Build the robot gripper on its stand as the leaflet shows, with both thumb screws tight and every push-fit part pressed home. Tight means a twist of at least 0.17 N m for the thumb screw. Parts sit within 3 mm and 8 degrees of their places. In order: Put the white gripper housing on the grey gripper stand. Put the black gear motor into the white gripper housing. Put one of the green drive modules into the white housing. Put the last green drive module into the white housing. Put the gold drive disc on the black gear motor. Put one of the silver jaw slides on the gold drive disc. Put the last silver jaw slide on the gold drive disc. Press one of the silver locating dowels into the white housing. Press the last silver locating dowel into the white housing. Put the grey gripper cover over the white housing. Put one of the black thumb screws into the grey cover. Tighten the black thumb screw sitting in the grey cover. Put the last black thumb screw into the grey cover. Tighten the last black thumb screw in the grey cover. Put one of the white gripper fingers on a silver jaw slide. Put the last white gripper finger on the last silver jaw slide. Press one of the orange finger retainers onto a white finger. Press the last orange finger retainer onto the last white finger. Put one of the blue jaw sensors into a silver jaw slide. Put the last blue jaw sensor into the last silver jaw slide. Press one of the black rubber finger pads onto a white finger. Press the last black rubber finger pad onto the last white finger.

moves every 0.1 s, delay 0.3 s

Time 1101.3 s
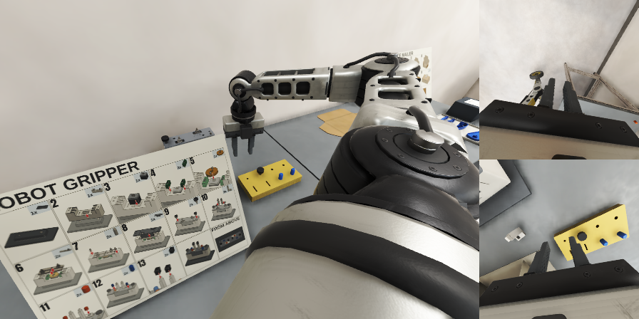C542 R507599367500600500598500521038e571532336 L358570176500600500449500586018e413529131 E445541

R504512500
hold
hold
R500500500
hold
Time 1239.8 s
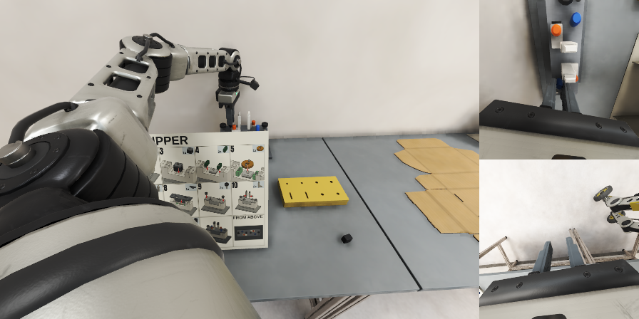C542 R647570207500600500401500485028e601523152 L494593408500600499477500403013e457526347 E552541

L500508500
L500511500
L500513500
L500513500
L500512500
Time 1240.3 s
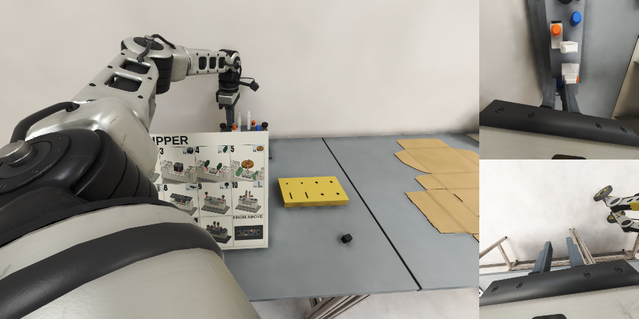C542 R647570207500600500401500485028e601523152 L494594408501600500476500403013e457527347 E552541

hold
hold
L499511500
hold
L499510500
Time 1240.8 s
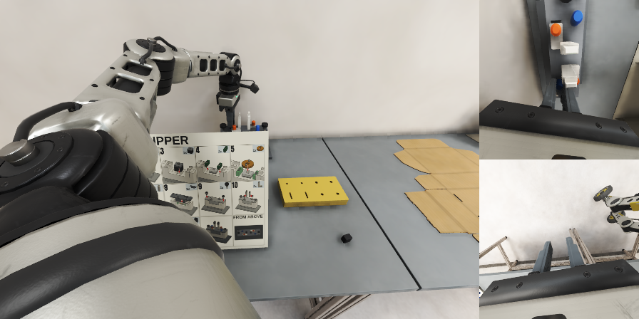C541 R647571207500600500401500485028e601523152 L494596409501600500476500403013e458527348 E552541

L499506500
L499502500500500501510
L499500500500500501507
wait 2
L500500499
hold
